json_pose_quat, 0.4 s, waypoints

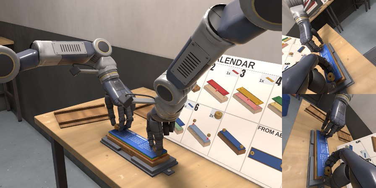R 378 -87 58, 1 -1 -100, 52 85 0, 32, tips 15 23 125, 24 70 126, 6 70 126, -10 41 63, -22 40 57. L 379 87 59, 0 0 -100, 1 100 0, 31, tips 15 -23 125, 24 -70 125, 6 -70 125, -10 -40 65, -22 -40 58. Base. Camera -85 -575 441, 61 72 -33, 76 -65 -1
{"right": {"position": [0.378, -0.087, 0.058], "rotation": [0.004, 0.270, 0.963, -0.003], "gripper": 0.032, "thumb": [0.015, 0.023, 0.125], "index": [0.024, 0.070, 0.126], "middle": [0.006, 0.070, 0.126], "ring": [-0.010, 0.041, 0.063], "little": [-0.022, 0.040, 0.057]}, "left": {"position": [0.379, 0.087, 0.059], "rotation": [0.000, -0.003, -1.000, 0.002], "gripper": 0.031, "thumb": [0.015, -0.023, 0.125], "index": [0.024, -0.070, 0.125], "middle": [0.006, -0.070, 0.125], "ring": [-0.010, -0.040, 0.065], "little": [-0.022, -0.040, 0.058]}, "base": [0.000, 0.000, 0.000]}

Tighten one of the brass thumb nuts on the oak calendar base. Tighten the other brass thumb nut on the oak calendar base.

{"right": {"position": [0.377, -0.089, 0.058], "rotation": [0.001, 0.188, 0.982, -0.001], "ring": [-0.010, 0.041, 0.065], "little": [-0.021, 0.040, 0.059]}, "left": {"position": [0.378, 0.086, 0.060], "rotation": [0.001, 0.078, -0.997, 0.002], "index": [0.024, -0.069, 0.125], "ring": [-0.010, -0.040, 0.066], "little": [-0.022, -0.040, 0.059]}}
